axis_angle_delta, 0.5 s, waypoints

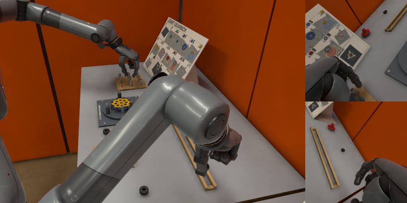R 479 -441 162, 0 0 -100, 96 28 0, 15, tips 17 24 108, 26 68 109, 6 44 75, -13 40 67. L 615 231 82, 0 -1 -100, -80 60 0, 9, tips 17 -29 123, 25 -64 125, 6 -44 75, -13 -40 67. Base. Camera 170 -708 559, 44 73 -52, 86 -51 0

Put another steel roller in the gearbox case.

right position: 0.0 0.0 0.0; gripper: 1.5; thumb: 0.0 0.0 0.0; index: 0.0 -0.1 0.0; middle: 0.0 0.0 -0.1; ring: 0.0 0.0 0.0
left position: 1.3 1.8 -2.0; rotation: 0.27 -0.16 0.95 1.6; gripper: 0.9; thumb: 0.0 0.0 0.0; index: 0.0 0.0 0.0; middle: 0.0 0.1 0.0; ring: 0.0 0.0 0.0
base: 0.0 0.0 0.0
